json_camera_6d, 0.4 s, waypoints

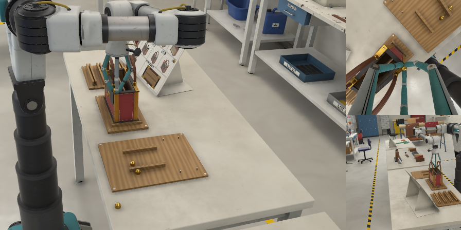R -205 -94 1547, -7 85 53, -83 24 -51, 10, tips 0 -6 199, 8 5 198, -14 12 200. Base. Camera 909, 8 -85 -53
{"arm": {"position": [-0.205, -0.094, 1.547], "rotation": [0.557, 0.473, -0.683, -0.827, 0.244, -0.506], "gripper": 0.010, "thumb": [0.000, -0.006, 0.199], "index": [0.008, 0.005, 0.198], "middle": [-0.014, 0.012, 0.200]}, "base": [0.000, 0.000, 0.000]}

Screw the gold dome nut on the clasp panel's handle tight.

{"arm": {"position": [-0.205, -0.094, 1.547], "rotation": [0.518, 0.485, -0.704, -0.852, 0.221, -0.474], "gripper": 0.029, "thumb": [-0.002, 0.012, 0.191], "index": [-0.023, 0.001, 0.184], "middle": [0.022, -0.016, 0.179]}, "base": [0.001, 0.000, 0.000]}
